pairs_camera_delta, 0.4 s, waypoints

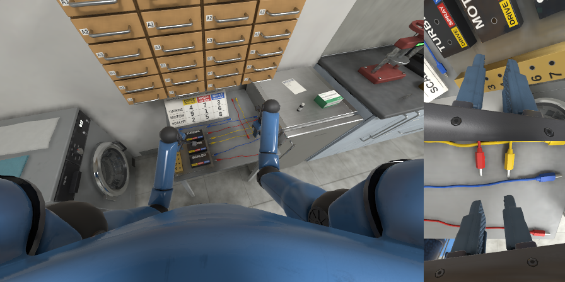R 272 -43 846, 0 50 86, 90 -38 22, 24. L -169 23 802, 3 21 98, -38 90 -18, 24. Base. Camera 804, 0 -50 -86

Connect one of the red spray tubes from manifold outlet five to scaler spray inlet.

R: position x=+0 y=+3 z=+6 | L: position x=+0 y=+3 z=+5 | base forward=+0 left=+0 turn_left=+0.0
